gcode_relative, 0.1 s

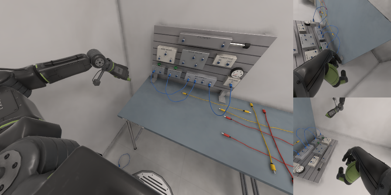R 475 -269 1429, 90 7 -42, -4 100 8, 11, tips 17 29 106, 17 65 108, 6 43 74, -10 40 66, -21 39 59. L 509 411 1061, 53 43 -73, -34 90 28, 13, tips 17 -27 107, 17 -67 108, 6 -43 74, -10 -41 66, -21 -39 60. Base. Head 26 46. Camera 95 35 1434, 63 30 -72, 43 -90 0

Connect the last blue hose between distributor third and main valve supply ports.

T2 G91 G1 X-3.0 Y7.6 Z-9.4 A-1.5 B0.2 C2.6 S13.2
